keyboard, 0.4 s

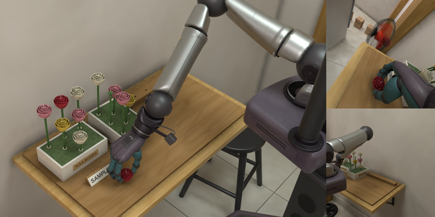R -36 1031 908, 0 100 0, -80 0 -59, 37, tips 15 20 124, 24 72 126, 7 72 126, -10 41 66, -22 39 60. Base. Camera 1848, 5 65 76, 100 -7 0

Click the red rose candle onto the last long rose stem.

> r2 w1 x17 thumb 1 12 -3 index -1 -6 -1 middle -1 -6 -2 ring 0 0 -5 little 1 0 -3
